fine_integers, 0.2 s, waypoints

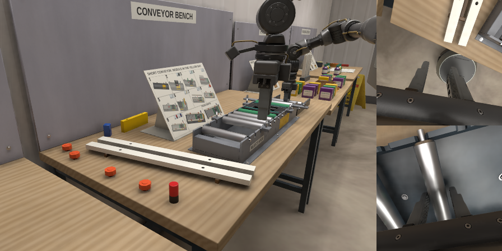R 420 -620 855, 0 0 -100, -19 -98 0, 39. L 410 339 1047, 0 0 -100, 1 -100 0, 39. Base. Camera 329 946 1214, 39 -86 -33, -91 -42 1
41966,-62004,85455,31264,-3045,-1,3886,41027,33935,104687,-31414,-83,-25,3887,0,0,0

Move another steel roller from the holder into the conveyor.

41960,-61992,85489,31264,-3048,9,133,41021,33956,104687,-31416,-83,-26,3887,0,0,-1
